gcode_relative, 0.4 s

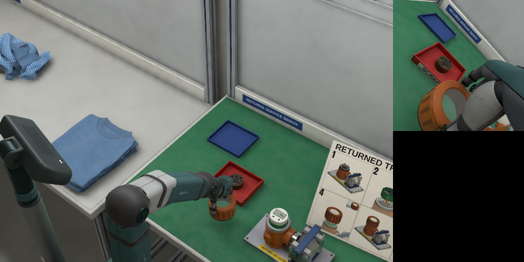R 475 60 115, 0 0 -100, 99 10 0, 54, tips 15 -1 125, 15 93 126, 6 44 66. Base. Camera -387 -685 1570, 51 49 -71, 66 -75 -5

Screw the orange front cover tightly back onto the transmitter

G91 G1 X16.8 Y-61.3 Z63.9 A0.1 B0.2 C-8.2 S39.2
M100 (middle) 0.0 0.0 -1.4
